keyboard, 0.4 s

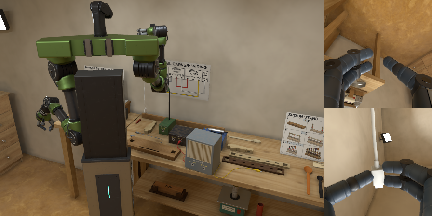R -151 366 2040, -81 16 57, -58 0 -82, 12, tips 0 -15 128, 12 14 130, -12 14 130. L -771 943 1732, -5 95 31, -99 0 -15, 15, tips 0 17 145, 12 -16 146, -12 -16 146. Base. Camera 2030, 0 42 91, 100 0 0

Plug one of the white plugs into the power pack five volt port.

R> a1 f11 w11 i1 e11 j1 x12
